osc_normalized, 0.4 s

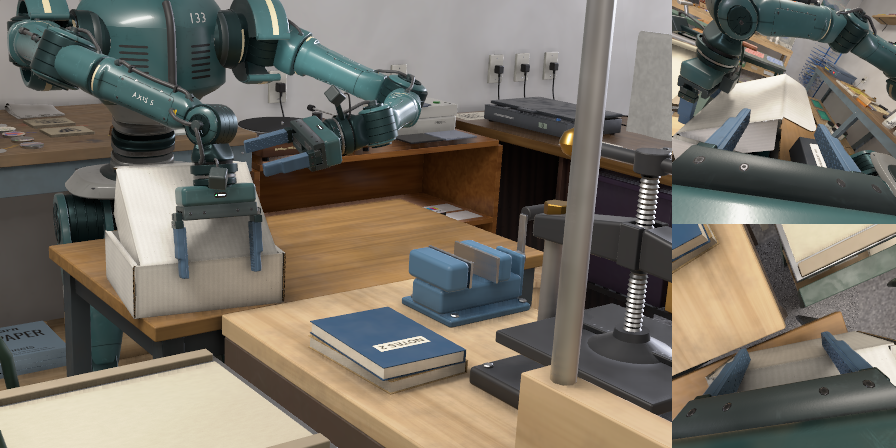R 651 -82 73, 22 0 -98, -4 -100 0, 100. L 487 46 197, -9 -97 -22, -98 5 18, 90. Base. Camera 2058 -592 561, -86 43 -27, 44 90 4

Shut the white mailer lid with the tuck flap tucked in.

[0.000, 0.000, 0.000, 0.000, 0.000, 0.000, -0.81, -0.006, -0.096, 0.002, -0.002, -0.005, -0.002, -0.56, 0.000, 0.000, 0.000]
